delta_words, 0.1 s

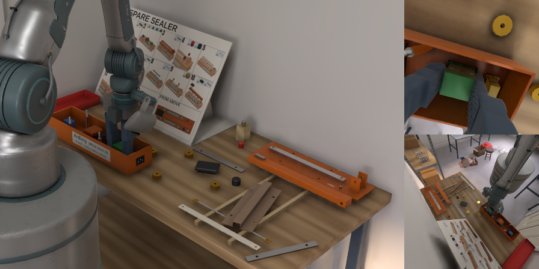R -163 857 1505, 0 100 0, 74 0 -67, 34. Base. Camera 895, 2 47 88, 100 -4 0

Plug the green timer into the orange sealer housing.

R up 3 tipaway 0 close 34
